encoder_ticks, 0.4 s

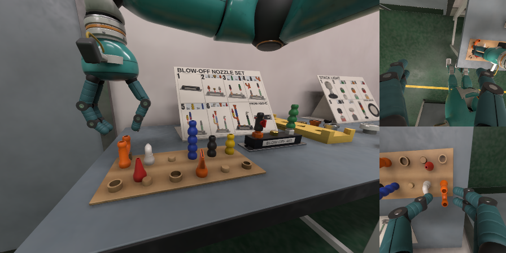R joints 110 30 -65 90 89 -99 -6, 470 43 100, 0 0 -100, 3 100 0, 38, tips 0 -28 146, 12 27 146, -12 27 146. L joints 142 77 -83 92 -60 110 -40, 464 246 338, 0 0 -100, 0 -100 0, 126, tips 0 75 145, 12 -74 147, -12 -74 147. Torso joints 406. Base. Head -16 15. Camera 189 -25 164, 93 -26 -26, -27 -96 0
3295,2391,1312,3067,3059,920,1983,38,0,-28,146,12,27,146,-12,27,146,3665,2925,1103,3097,1364,3294,1595,126,0,75,145,12,-74,147,-12,-74,147,406,0,0,2048,1870,2218

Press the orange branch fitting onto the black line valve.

3280,2388,1304,3071,3043,934,1980,38,0,-29,145,12,28,146,-12,28,146,3665,2925,1103,3097,1364,3294,1595,126,0,75,145,12,-74,147,-12,-74,147,406,0,0,2048,1870,2218
